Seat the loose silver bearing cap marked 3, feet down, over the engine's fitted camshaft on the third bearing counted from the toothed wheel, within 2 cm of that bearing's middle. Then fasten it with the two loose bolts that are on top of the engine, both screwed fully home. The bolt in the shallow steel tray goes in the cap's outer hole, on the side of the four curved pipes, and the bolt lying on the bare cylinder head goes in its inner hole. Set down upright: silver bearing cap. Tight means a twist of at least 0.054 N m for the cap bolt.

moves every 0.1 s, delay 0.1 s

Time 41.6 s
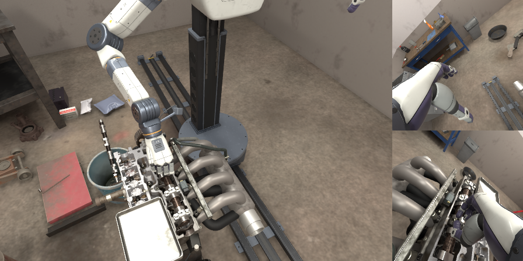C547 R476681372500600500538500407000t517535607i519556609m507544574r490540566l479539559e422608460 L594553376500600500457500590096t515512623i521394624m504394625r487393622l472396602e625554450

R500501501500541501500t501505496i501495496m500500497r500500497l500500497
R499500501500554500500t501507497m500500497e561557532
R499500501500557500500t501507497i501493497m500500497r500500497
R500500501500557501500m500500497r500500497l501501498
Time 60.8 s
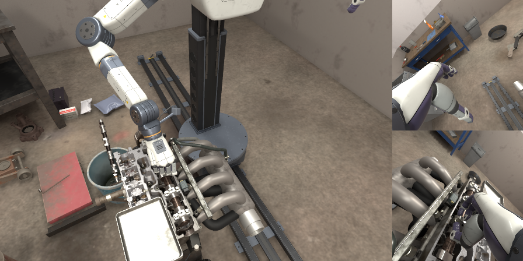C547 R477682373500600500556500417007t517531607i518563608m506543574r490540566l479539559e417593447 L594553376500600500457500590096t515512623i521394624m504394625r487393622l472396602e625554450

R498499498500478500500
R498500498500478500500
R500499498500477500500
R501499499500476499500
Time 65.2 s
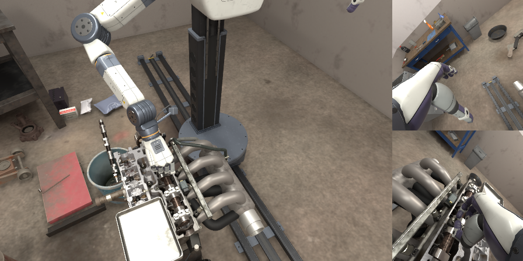C547 R476681372500600500544500410000t516535606i519555607m506545562r490543556l478541551e418598452 L594553376500600500457500590096t515512623i521394624m504394625r487393622l472396602e625554450

R501503502500550500500
R501502502500556501500
R502502502500558501500e565558523
R502503502500558501500
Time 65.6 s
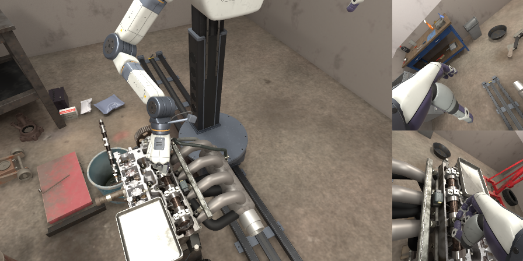C547 R475681373501600500471500404000t516535606i519555607m506545562r490543556l478541551e437624467 L594553376500600500457500590096t515512623i521394624m504394625r487393622l472396602e625554450

R502503501500558501500
R503502501501558501500e571528485
R503502500501558500500t504507496i501494497
R503502499500558500500
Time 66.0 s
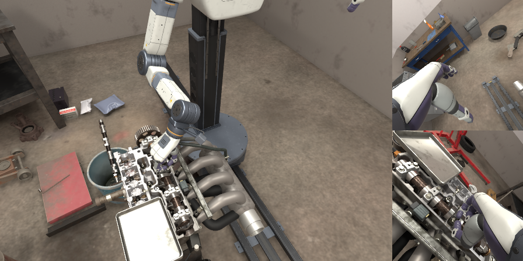C547 R476681374501600500410501457000t516535606i519555607m506545562r490543556l478541551e465636462 L594553376500600500457500590096t515512623i521394624m504394625r487393622l472396602e625554450

R503502499500557501500e559500465
R503502498501558501500
R503502498501553500500
R503502498501535500500
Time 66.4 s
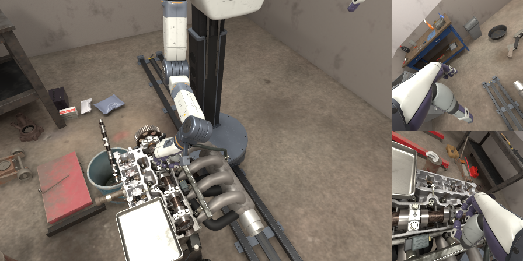C547 R477681374500600499406501535000t518535605i519556608m506545562r490543556l478541551e487634447 L594553376500600500457500590096t515512623i521394624m504394625r487393622l472396602e625554450

hold
hold
hold
Rt501505498i501495497
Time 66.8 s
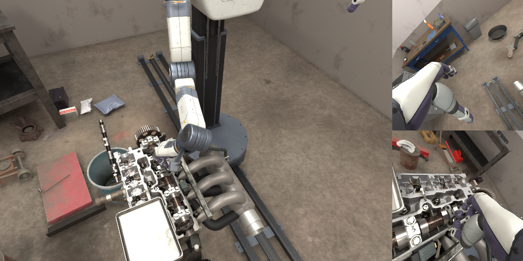C547 R477681374500600500411500545000t518536605i519556608m506545562r490543556l478541551e489633445 L594553376500600500457500590096t515512623i521394624m504394625r487393622l472396602e625554450

Rt500502499i500498499
Rt500499500i500501500
R500502498500496500500t500496501i500503500
R500501499500477500500t500494501i499504500
R499500500500456500500t500497500e465511530
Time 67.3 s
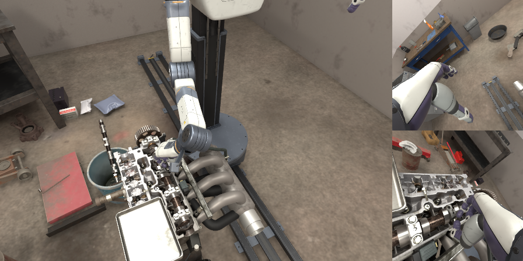C547 R477682373500600500406500534005t518532606i518559608m506545562r490543556l478541551e487634447 L594553376500600500457500590096t515512623i521394624m504394625r487393622l472396602e625554450

R499500501500445500500i499503500m500500501r500499501l500500501
R498500500500443500500m500499505r500499502l501498502
R499500500500443500500t500500501i500502500m500499506r500498506l500498505e439496531
R499500499500443500500m500500506r500499504l500499503
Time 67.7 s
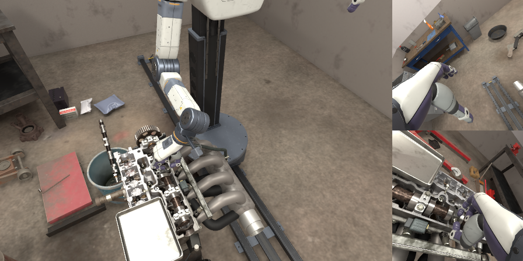C547 R476682373500600500410500456006t518532606i518562608m506544567r490542558l479540553e466636461 L594553376500600500457500590096t515512623i521394624m504394625r487393622l472396602e625554450

R499500499500443500500m500500506l500501504
R499500498500442499500m500500505r500498504l501500504e431471511
R500500499500442499500m500499504l501499504
R500499499500443499500m500500502e433450487
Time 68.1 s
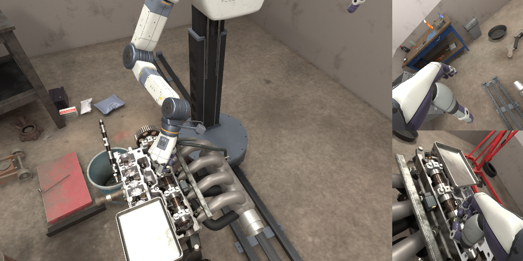C547 R476682373499600501471500404007t518531606i518563608m506544573r490540564l479539558e439625466 L594553376500600500457500590096t515512623i521394624m504394625r487393622l472396602e625554450

R501499498500443498500m500500501r500500502
R501500498500445498500
R500499498500456498500r500501501
R498498497500469499500
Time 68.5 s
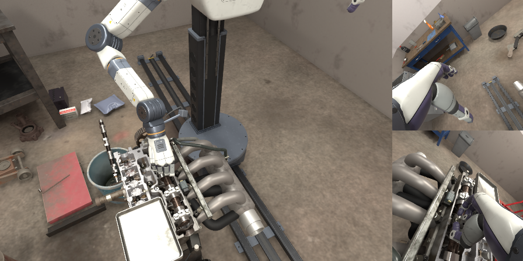C547 R477682373499600501544501410007t518531607i518563608m506544574r490540566l479539559e419600453 L594553376500600500457500590096t515512623i521394624m504394625r487393622l472396602e625554450

R499498498500476499500
R499499499500477499500
R498499498500478499500
R498499497500478500500
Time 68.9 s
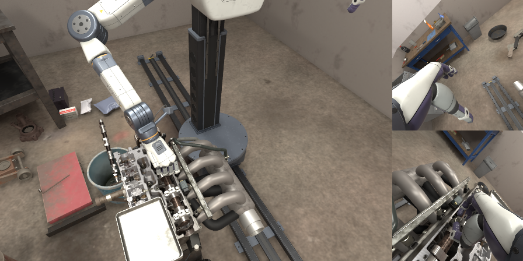C547 R477682373500600500572501430007t518531607i518563608m506544574r490540566l479539559e417588441 L594553376500600500457500590096t515512623i521394624m504394625r487393622l472396602e625554450

R500499498500477500500
R501500500500476499500
R501500500500476499500
R501500500500471500500
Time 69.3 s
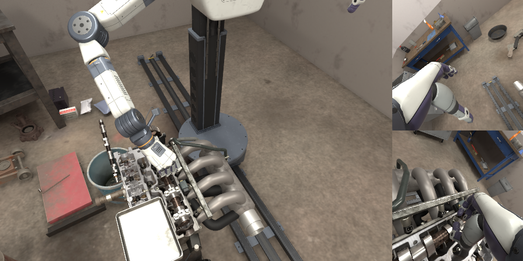C547 R477682372500600500590500457007t518531607i518563608m506544574r490540566l479539559e419591440 L594553376500600500457500590096t515512623i521394624m504394625r487393622l472396602e625554450

R501500500500459500500
R502500500500448500500
R502500500500444500500
R502500500500443500500
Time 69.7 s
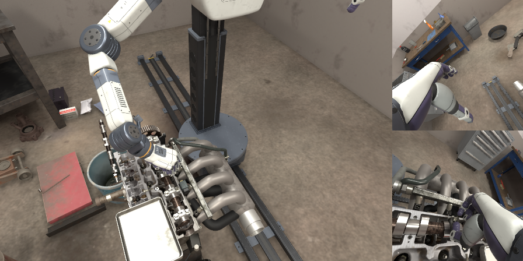C547 R477682372500600499597500523007t518531607i518563608m506544574r490540566l479539559e430600432 L594553376500600500457500590096t515512623i521394624m504394625r487393622l472396602e625554450

R501500501500442501500
R501500501500442501500
R500499501500443501500
R500499501501451502500
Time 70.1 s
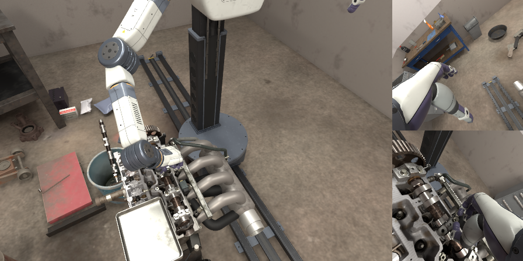C547 R478682373502600500541500591007t518531607i518563608m506544574r490540566l479539559e446602419 L594553376500600500457500590096t515512623i521394624m504394625r487393622l472396602e625554450

R499500500501472502500
R499501500500490502500
hold
R499500500
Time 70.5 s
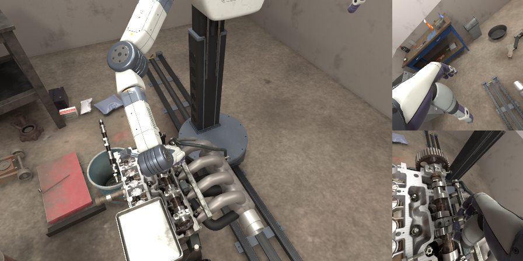C547 R478682373500600500526500597007t518531607i518563608m506544574r490540566l479539559e451602417 L594553376500600500457500590096t515512623i521394624m504394625r487393622l472396602e625554450

Rt500505500i501495500
hold
R500500500500501500500i500495500
Ri500495500
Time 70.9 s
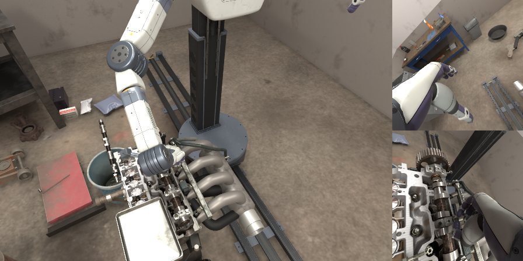C547 R478682373500600500526500596001t518535607i519558608m506544574r490540566l479539559e450602417 L594553376500600500457500590096t515512623i521394624m504394625r487393622l472396602e625554450

Rt500498499i500499499
Rt500501498i500497498m500500499r500500499l500500499
R500501499500509500500t501504496i501495496m500500497r500500497l500500497e496497501
R500501499500530500500t501504498i501496498l501500497
